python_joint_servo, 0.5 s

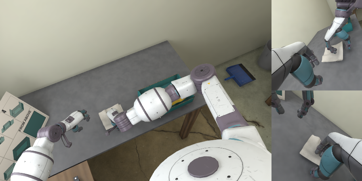R joints 92 29 -104 107 28 -74 96, 648 19 762, -3 0 -100, 100 -2 -3, 52, tips 21 22 153, 30 95 154, 6 94 154. L joints 74 56 -69 98 96 -35 -38, 713 185 836, 12 -21 -97, -48 85 -24, 38, tips 21 -29 153, 30 -87 155, 6 -87 155. Torso joints 483. Base. Camera 112 144 2007, 46 -24 -85, -51 -86 -4
right.servo_j([1.610, 0.505, -1.820, 1.871, 0.488, -1.294, 1.679])
right.gripper.move(0.052)
right.move_thumb(0.021, 0.022, 0.153)
right.move_index(0.030, 0.095, 0.154)
right.move_middle(0.006, 0.094, 0.154)
left.servo_j([1.283, 0.978, -1.213, 1.704, 1.677, -0.610, -0.658])
left.gripper.move(0.038)
left.move_thumb(0.021, -0.029, 0.153)
left.move_index(0.030, -0.087, 0.155)
left.move_middle(0.006, -0.087, 0.155)
torso.move(0.483)
base.move(0.000, 0.000, 0.000)

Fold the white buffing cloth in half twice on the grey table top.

right.servo_j([1.585, 0.510, -1.816, 1.927, 0.466, -1.347, 1.714])
right.move_thumb(0.021, 0.023, 0.153)
right.move_index(0.030, 0.094, 0.155)
right.move_middle(0.006, 0.093, 0.154)
left.move_thumb(0.021, -0.028, 0.153)
